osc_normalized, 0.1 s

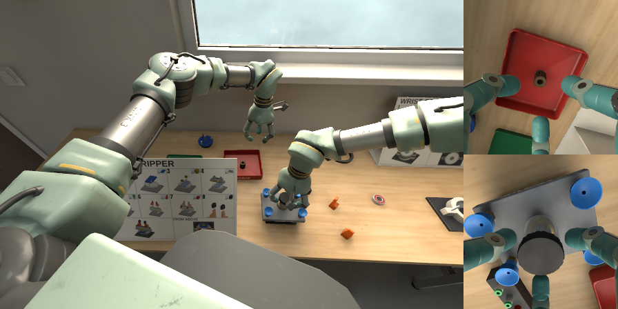R 438 -34 971, 0 0 -100, 49 87 0, 51, tips 0 -33 146, 29 17 146, -30 17 146. L 627 122 1030, 0 0 -100, -35 -94 0, 44, tips 0 30 147, 26 -15 147, -26 -15 147. Base. Head 21 49. Camera 101 29 1524, 61 24 -75, 36 -93 0

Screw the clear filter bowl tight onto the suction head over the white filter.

[-0.001, -0.002, 0.000, 0.000, 0.001, -0.010, 0.38, 0.000, 0.006, 0.000, -0.006, 0.000, 0.000, 0.000, 0.000, 0.000, 0.000, 0.000, 0.000, 0.000, 0.000, 0.000, 0.38, 0.000, 0.000, 0.000, 0.000, 0.000, 0.000, 0.000, 0.000, 0.000, 0.000, 0.000, 0.000, 0.000, 0.000]
